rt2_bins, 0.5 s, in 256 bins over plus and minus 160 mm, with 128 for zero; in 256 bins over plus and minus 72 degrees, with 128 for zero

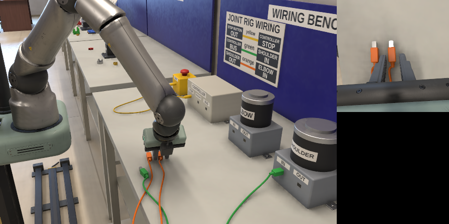R 383 -296 19, 6 51 -86, 99 -11 0, 23. Base. Camera 129 -1089 524, 30 86 -40, 94 -33 -1

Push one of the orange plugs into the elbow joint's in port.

0 130 127 146 126 128 126 255 128 128 128
